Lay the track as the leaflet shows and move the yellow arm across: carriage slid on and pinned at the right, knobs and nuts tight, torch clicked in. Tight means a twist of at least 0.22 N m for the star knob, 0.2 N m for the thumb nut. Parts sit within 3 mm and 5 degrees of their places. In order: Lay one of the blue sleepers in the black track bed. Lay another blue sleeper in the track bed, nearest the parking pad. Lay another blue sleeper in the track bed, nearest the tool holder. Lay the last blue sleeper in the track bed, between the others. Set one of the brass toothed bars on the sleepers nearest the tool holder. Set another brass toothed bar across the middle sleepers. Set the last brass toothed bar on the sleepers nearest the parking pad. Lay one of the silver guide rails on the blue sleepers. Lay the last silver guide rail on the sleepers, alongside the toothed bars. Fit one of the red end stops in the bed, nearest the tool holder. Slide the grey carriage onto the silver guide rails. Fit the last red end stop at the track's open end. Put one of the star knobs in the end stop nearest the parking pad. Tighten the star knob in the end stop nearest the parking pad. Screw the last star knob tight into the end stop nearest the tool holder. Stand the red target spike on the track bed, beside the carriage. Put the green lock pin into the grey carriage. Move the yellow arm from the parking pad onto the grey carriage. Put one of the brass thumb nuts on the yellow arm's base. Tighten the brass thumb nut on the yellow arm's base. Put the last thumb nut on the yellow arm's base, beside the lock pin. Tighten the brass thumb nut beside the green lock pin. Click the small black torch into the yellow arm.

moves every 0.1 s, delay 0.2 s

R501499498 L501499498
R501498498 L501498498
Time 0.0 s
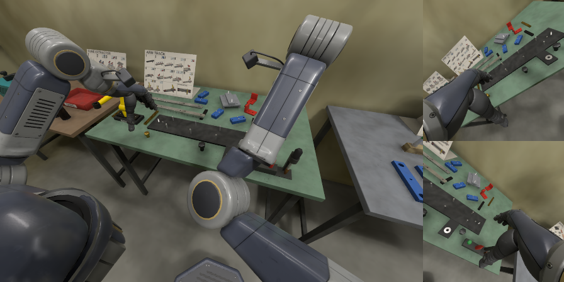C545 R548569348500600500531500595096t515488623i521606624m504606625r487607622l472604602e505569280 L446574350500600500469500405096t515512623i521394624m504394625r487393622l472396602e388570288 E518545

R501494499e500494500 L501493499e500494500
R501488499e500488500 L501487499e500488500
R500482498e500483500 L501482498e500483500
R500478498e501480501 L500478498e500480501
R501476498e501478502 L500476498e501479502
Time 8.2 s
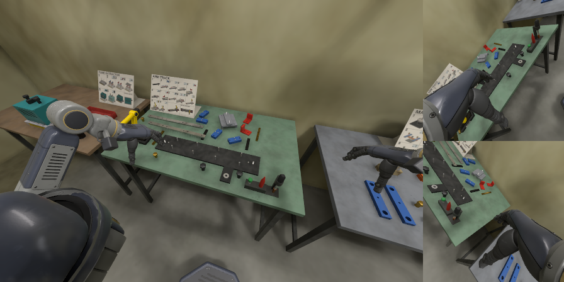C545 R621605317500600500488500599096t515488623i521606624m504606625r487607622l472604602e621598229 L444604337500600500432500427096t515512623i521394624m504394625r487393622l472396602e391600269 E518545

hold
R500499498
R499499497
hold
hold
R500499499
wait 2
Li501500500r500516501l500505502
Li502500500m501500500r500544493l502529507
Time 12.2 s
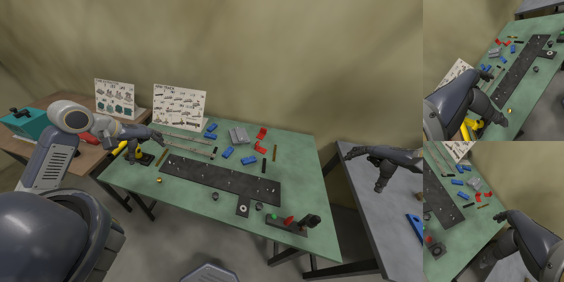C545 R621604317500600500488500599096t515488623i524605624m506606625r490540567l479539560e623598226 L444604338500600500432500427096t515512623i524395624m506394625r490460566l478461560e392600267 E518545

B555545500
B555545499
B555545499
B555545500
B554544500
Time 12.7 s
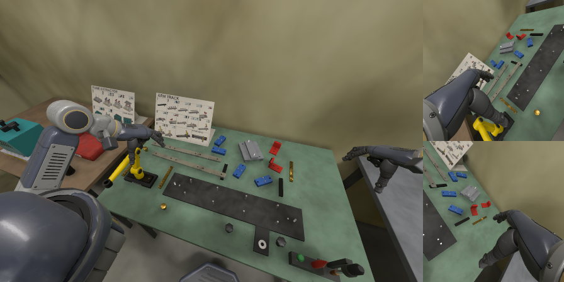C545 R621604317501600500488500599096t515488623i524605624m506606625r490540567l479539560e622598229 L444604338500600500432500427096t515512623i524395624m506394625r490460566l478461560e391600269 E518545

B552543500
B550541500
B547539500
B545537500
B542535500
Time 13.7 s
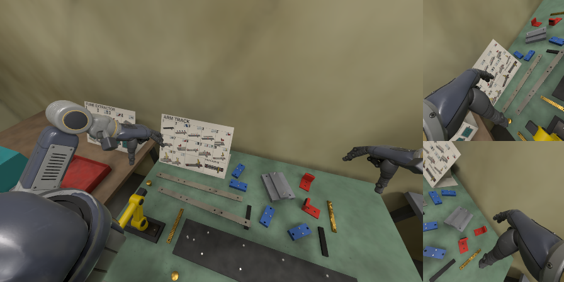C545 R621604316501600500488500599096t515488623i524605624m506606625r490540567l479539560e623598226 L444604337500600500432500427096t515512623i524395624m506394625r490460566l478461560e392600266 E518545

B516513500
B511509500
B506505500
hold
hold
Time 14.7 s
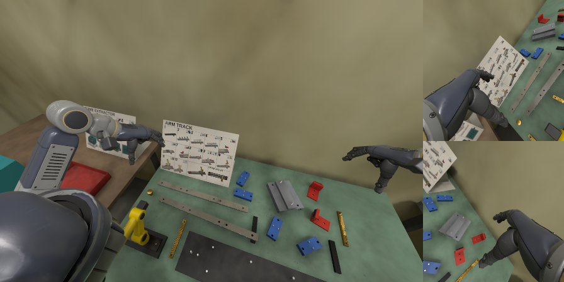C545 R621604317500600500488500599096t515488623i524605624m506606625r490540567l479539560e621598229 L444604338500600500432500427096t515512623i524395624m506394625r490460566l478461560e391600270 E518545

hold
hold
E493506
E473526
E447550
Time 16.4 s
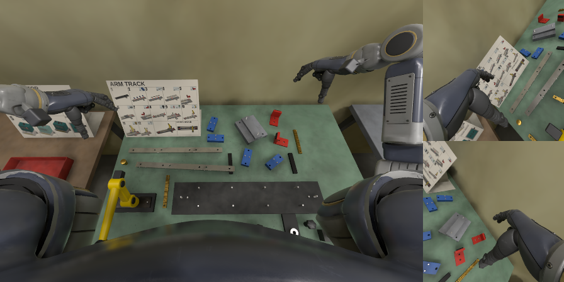C562 R589599353500600500458500591096t515488623i524605624m506606625r490540567l479539560e616592269 L414598318500600500457500410096t515512623i524395624m506394625r490460566l478461560e384594237 E500562

R460530508503489498500t500513500i500489500m500488500
R459531508503489498500t500511500i500495500m500489500e486514507
R460532507503489498500t500507500i500495500m500495500e487512507
R460532507503489498500t500505500m500495500
R460532508503489498500t500506500i500497500r500501499
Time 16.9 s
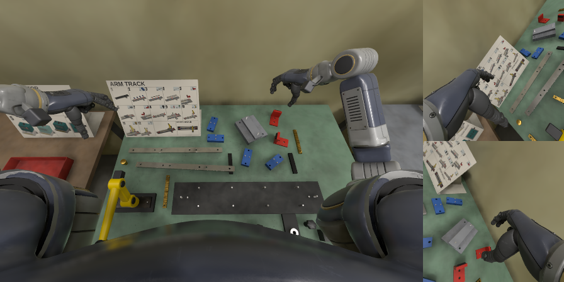C562 R569614358504600505442498581068t515505624i524587625m506589625r490540567l479539560e609601273 L414598318500600500457500410096t515512623i524395624m506394625r490460566l478461560e384594237 E500562

R460532508503489497500t500502500i500499500
R460532508504489497500
R460532508504489498500t500498500i500501500
R460532507503489498500e483504513
R460531507503489498500e483502515
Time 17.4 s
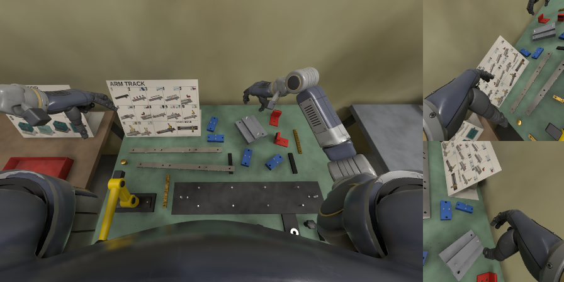C562 R547633363507599511426498567058t515511624i524584625m506584625r490540566l479539560e599607278 L414598318500600500457500410096t515512623i524395624m506394625r490460566l478461560e384594237 E500562

R460531508503489498500e481503516
R460532508503489498500e479502517
R460532508504489498500e477501518
R461532508504489498500e475500518
R462531508503489499500
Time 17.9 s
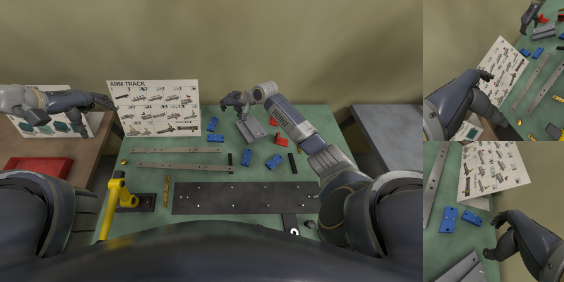C562 R526649368509598517414499551060t515509624i524584625m506584625r490540566l479539560e589609287 L414598318500600500457500410096t515512623i524395624m506394625r490460566l478461560e384594237 E500562

R467530507503491499500
R474530506503493499500
R486527503
R497521500
R502511499500500501500
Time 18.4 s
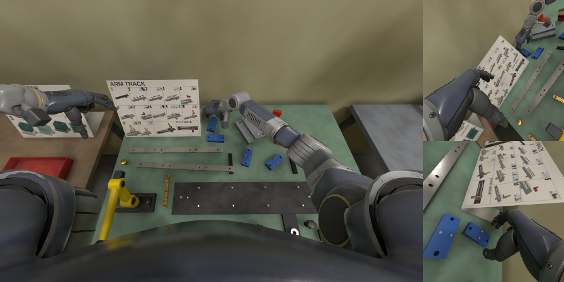C562 R505669373509597524405501532060t515509624i524584625m506584625r490540566l479539560e575609295 L414598318500600500457500410096t515512623i524395624m506394625r490460566l478461560e384594237 E500562

R502503499
hold
hold
hold
R501508499501500500500
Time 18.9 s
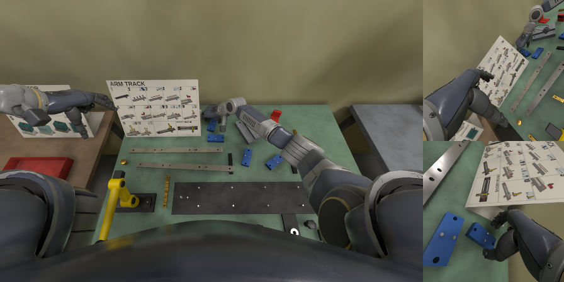C562 R503675373508597524405500531060t515509624i524584625m506584625r490540566l479539560e572610295 L414598318500600500457500410096t515512623i524395624m506394625r490460566l478461560e384594237 E500562

R501516499
R501519499
R501517499
R501510499
hold
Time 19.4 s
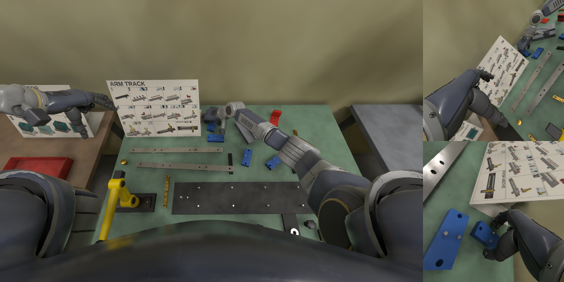C562 R503682373508597525405500531060t515509624i524584625m506584625r490540566l479539560e569611295 L414598318500600500457500410096t515512623i524395624m506394625r490460566l478461560e384594237 E500562

hold
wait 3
R502500499
hold
hold
hold
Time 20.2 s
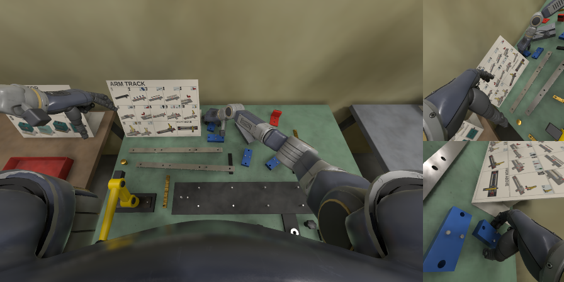C562 R504684373508596525405500531060t515509624i524584625m506584625r490540566l479539560e568611295 L414598318500600500457500410096t515512623i524395624m506394625r490460566l478461560e384594237 E500562

Rt500506500i500495500m500495500
hold
Ri500495500m500495500
Rt500504500i500495500m500495500
Rt500504500i500495500m500495500
Ri500495500m500495500
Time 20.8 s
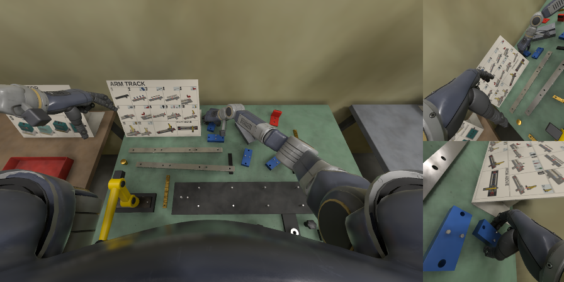C562 R504684373508596525405500531050t515515624i524580625m506579625r490540566l479539560e568612295 L414598318500600500457500410096t515512623i524395624m506394625r490460566l478461560e384594237 E500562

Rt500504500i500495500m500495500
Rt500504500i500495500m500495500
Rt500504500i500495500m500495500
Rt499500500i500495500m501500500
Ri500499500m500499499
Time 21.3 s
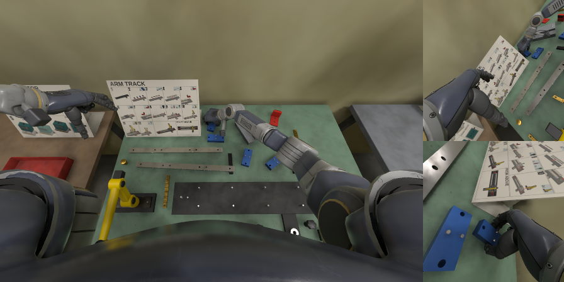C562 R504684373508596525405500531039t515519624i524574625m506573626r490540566l479539560e568612295 L414598318500600500457500410096t515512623i524395624m506394625r490460566l478461560e384594237 E500562

Rt500509498i500496499m500495498r500500499l500500499
Rt502519496i499493498m500491497r500500497l500500497
Rt502524494i499489497m500488496
Rr500500497
Ri499489498r500500497l501501498
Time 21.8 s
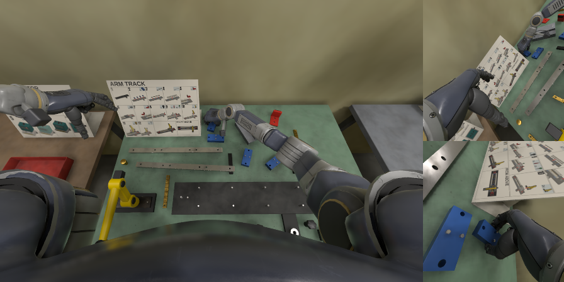C562 R504684373508596525405500531035t515521624i524571625m506571625r490540564l479540558e568612295 L414598318500600500457500410096t515512623i524395624m506394625r490460566l478461560e384594237 E500562

R501496498l501501498
R501491498r500500497l501501498
R500484499r500500497l500500498e506494504
R500479500
R501481500r500501497l500500498
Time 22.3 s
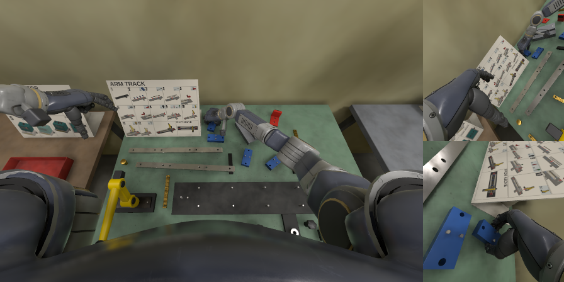C562 R504682373508597525405500531035t515521624i524571625m507571625r490540561l479540555e569612294 L414598318500600500457500410096t515512623i524395624m506394625r490460566l478461560e384594237 E500562

hold
hold
Rr500501499l500501499
hold
R501493498
R501482498t502523494r499501499l500501499
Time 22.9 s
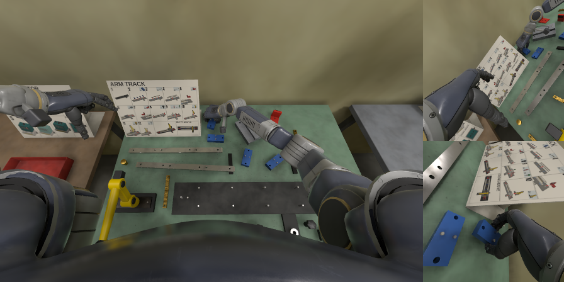C562 R504676373508596525405500531035t515521624i524571625m507571625r490541557l479541552e572610295 L414599318500600500457500410096t515512623i524395624m506394625r490460566l478461560e384594237 E500562

R501471499
R501463499
R501463499
R501469499
R501479499e505491507
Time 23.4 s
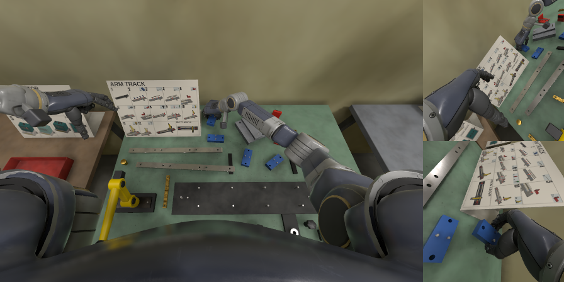C562 R504665373508596525405500531035t515521624i524571625m507571625r490542556l478542551e575608296 L414599318500600500457500410096t515512623i524395624m506394625r490460566l478461560e384594237 E500562

R500490499
hold
hold
hold
B497498500
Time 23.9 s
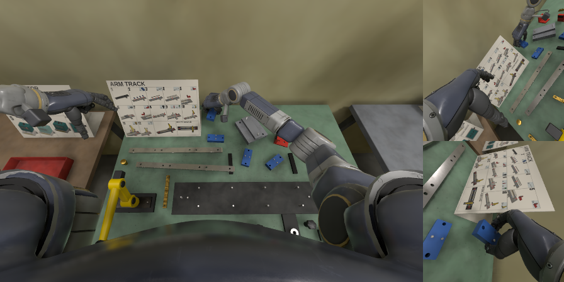C562 R504656373508596525405500531035t515521624i524571625m507571625r490542556l478542551e577605298 L414598318500600500457500410096t515512623i524395624m506394625r490460566l478461560e384594237 E500562

B490491500
R502498497 B479482500
B469474500
B462467500
B457463500
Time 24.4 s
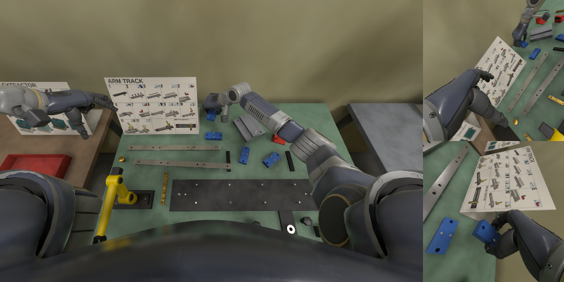C563 R505657372509597524405501531035t515522624i524571625m507571625r490542556l478542551e578605297 L415599317501600500457500410096t515512623i524395624m506394625r490460566l478461560e385594236 E500562

B455462500
B457463500
B462467500
B469473501
B478481500
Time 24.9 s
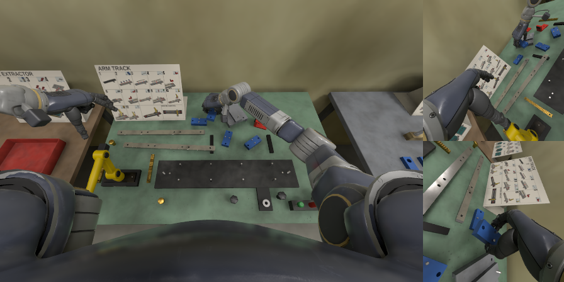C562 R503656374508596525405500531035t515521624i524571625m507571625r490542556l478542551e577605299 L414598318500600500457500410096t515512623i524395624m506394625r490460566l478461560e383594238 E500562

B489491500
hold
hold
hold
hold
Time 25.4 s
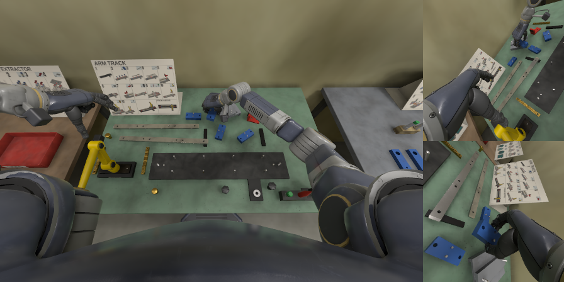C562 R503656374508596525405500531035t515521624i524571625m507571625r490542556l478542551e576605299 L414598319500600500457500410096t515512623i524395624m506394625r490460566l478461560e383594238 E500562

hold
Rt503523494m499489497r500501500
hold
hold
hold
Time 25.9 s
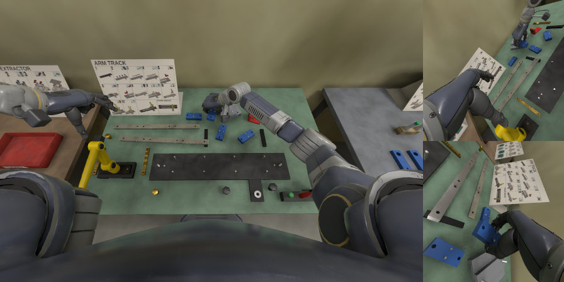C562 R504656373508596525405500531035t516521624i524571625m506571625r490543556l478542551e577605298 L414598318500600500457500410096t515512623i524395624m506394625r490460566l478461560e384594237 E500562

R500499497
R498500482500498500500
R496503466500495500500
R495504454500493500500
R494505447499493501500e511517475
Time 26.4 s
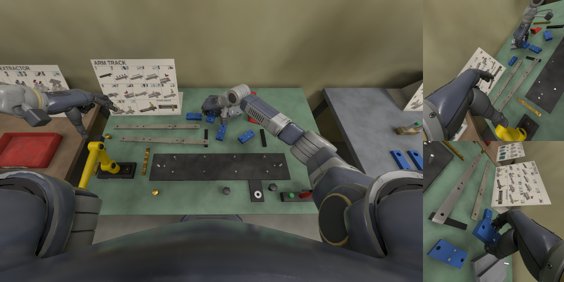C563 R503657368508596525404500529034t516521624i524571625m506571625r490543556l478542551e579606296 L414599318500600500457500410096t515512623i524395624m506394625r490460566l478461560e384594236 E500562

R492506446499492501500e510516474
R492507446499492500500e507516473
R492507446499492500500e505515471
R492507445499492500500e503514470
R492506445499492500500t501523494e502513470
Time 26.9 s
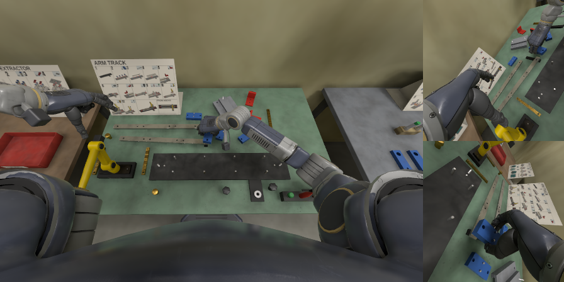C562 R498660343504597525401499516034t516521624i524571625m506571625r490543556l478542551e584616282 L414598318500600500457500410096t515512623i524395624m506394625r490460566l478461560e384594237 E500562

R493506448499492500500e502511472
R494509457499494500500e502507478
R495513467499495500500
R498515482
R501514494
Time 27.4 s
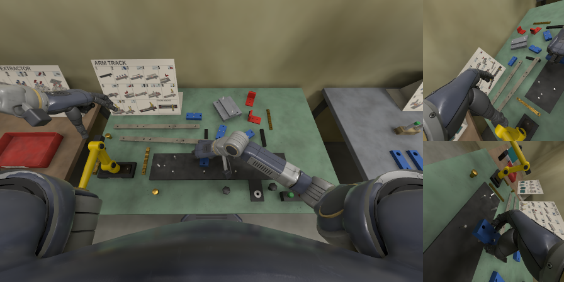C562 R493665314500597525400499502034t516521624i524571625m506571625r490543556l478542551e586623265 L414598318500600500457500410096t515512623i524395624m506394625r490460566l478461560e384594237 E500562

R502509499
R501503499
Rt500522494
hold
hold
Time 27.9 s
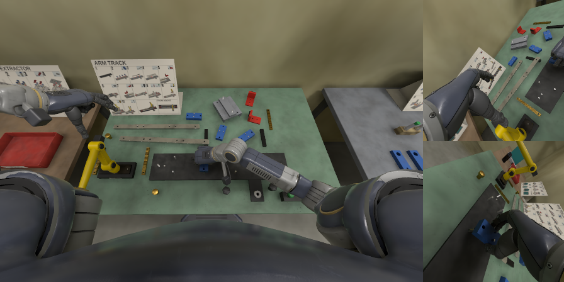C562 R493671311499597524400499500034t516521624i524571625m506571625r490543556l478542551e586623263 L414599318500600500457500410096t515512623i524395624m506394625r490460566l478461560e384594237 E500562

hold
R501500499500499500500
R501502498501498499500
R501504498501498499500
R500504498
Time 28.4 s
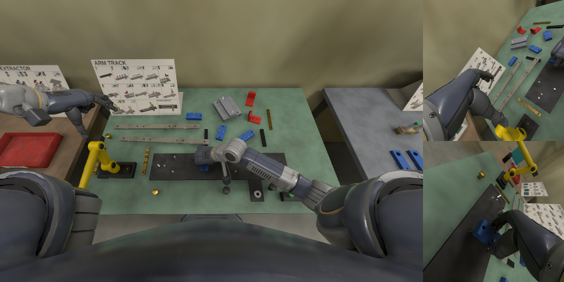C562 R493671311499597524400499499034t515522624i524571625m506571625r490543556l478542551e586623263 L414599318500600500457500410096t515512623i524395624m506394625r490460566l478461560e384594237 E500562

R500506499
R501508499
R502512499
R501514500
R501513499
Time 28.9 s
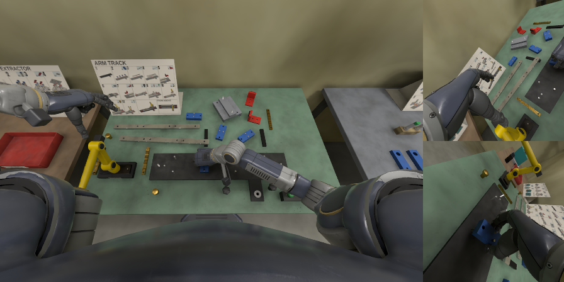C562 R493674311500597525400500498034t515521624i524571625m506571625r490543556l478542551e586623263 L414598319500600500457500410096t515512623i524395624m506394625r490460566l478461560e384594238 E500562

R501511499
R501506499
hold
R501500499
R501500499500499500500
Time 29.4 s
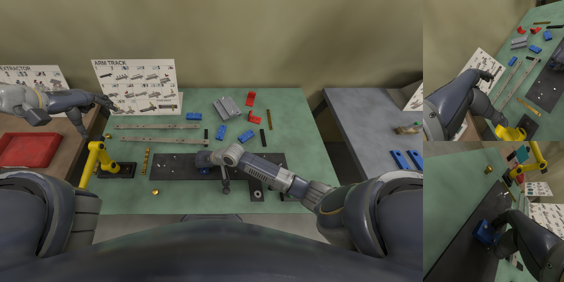C562 R493681311500597525400500498034t515521624i524571625m506571625r490543556l478542551e585623263 L414598318500600500457500410096t515512623i524395624m506394625r490460566l478461560e384594237 E500562

hold
hold
R501500499t500517496i499492498m500492498 Lt500496501i500507501m500504500
Rt500506499i500497499m500497499 Lt500488501i500515501m500512500
Rt500499500i500501500m500501500 Lt500489501i500514501m500512500
Rt500498500i500502500m500502500 Lt500487500i500511500m500512500
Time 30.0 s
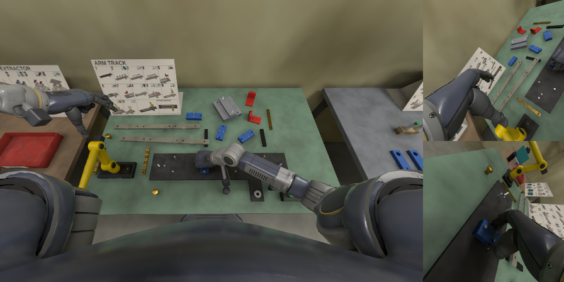C562 R493681311499597525400500497035t515521624i524571625m506571625r490543556l478542551e586623263 L414599318500600500457500410096t515512623i524396625m506394625r490460566l478461560e384594237 E500562

Rt500497500i500503500m500503500 Lt500488500i500504500m500512500
Rt500496500i500504500m500504500 Lt500494500i500504500m500505500
Rt500488500i500514500m500512500r500498503l501498503 Lt500495500i500504500m500505500
Rt500490500i500516500m500511500r500497504l501497504 Lt500496500i500502500m500501500
Rt500493500i500515500r500498506l500498504 Lt500488500i500504500m500505500r500500498l501500498
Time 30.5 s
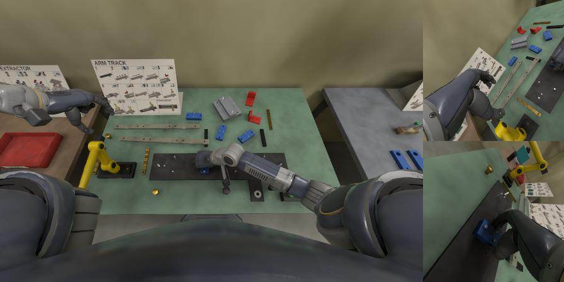C562 R493681311499597524400500497041t515518624i524574625m506574625r490543556l478542551e586623263 L414599318500600500457500410066t515493624i524412626m506413625r490460566l478461560e384594237 E500562

Ri500508499l501498503 Lt500497500i500501500m500502500r500500499l501500500
R501498499i500499500r500500502l501498503 L503501501t500502500
R501486499i500495500r500500502l501499503 L512511511500498500500r500500501l500500501
R505475501500501501500r500500502 L522523522500496500500
R522474507498504501500r500500502e515493497 L528529529500495500500
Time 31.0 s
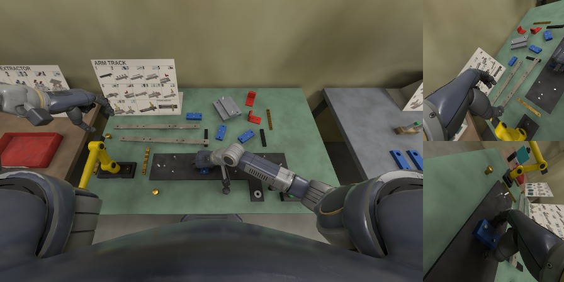C562 R493680311500597524400500497064t515508624i524590625m506585625r490540562l479538557e586623263 L415599320500600500458500409058t515489624i524416626m506416625r490460565l479461559e384594238 E500562

R539478513496508501500r500500502l500500501 L530530531500495500500
R548483515495510501500r500500502 L531531531501495501500
R552487516495511501500l500501501 L531531531501495501500
R553488516495511501500 L530531531501494500500e511510528
R552488516495510501500 L530532532501494500500
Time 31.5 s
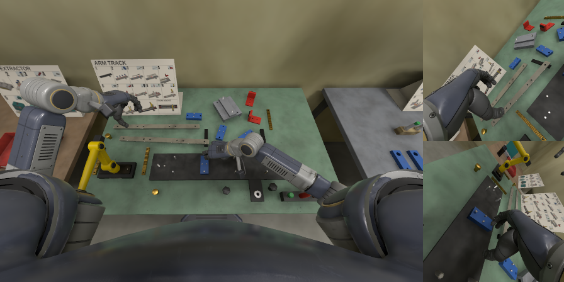C562 R510668316500598519400499510063t515508624i523586625m506585625r490540565l479538559e595618260 L430616336500600500466500406060t515491624i524416626m506416625r490460566l479461559e388601250 E500562

R551488516495510501500 L530532532501494500500
R551488517495511501500 L530532532501495500500
R552489517495511501500 L530532532501495500500
R552489516496511501500 L530533531500494500500
R552488516496511501500 L529532532501494500500e522503530
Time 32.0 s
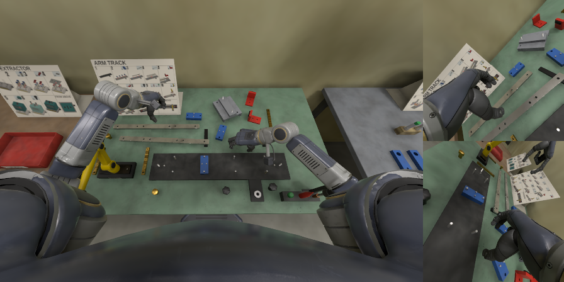C562 R539661326501600509405498530063t515508624i523586625m506585625r490540566l479539559e607610253 L446634354500600500476500403060t515491624i524416626m506416625r490460566l479461559e396606266 E500562

R550488516495510500500 L529532532501494500500e523501530
R545489515495509500500 L529532532501494500500
R538491512497508501500 L529532532501495500500
R522495506498505501500 L528532532501495500500
R506498501 L527532531501494500500
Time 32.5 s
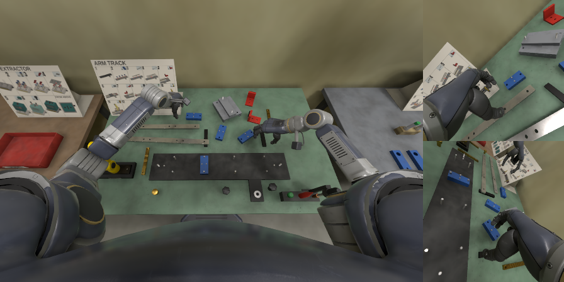C562 R565656334500600501412499548063t515508624i523586625m506585625r490540566l479539559e613603250 L462652372500600499486499401060t515491624i524416626m506416625r490460566l479461559e409608283 E500562

R499499499500500499500 L524531528501495500500
L519530523501496500500
L510527513
L503522503e511500504
L499513499
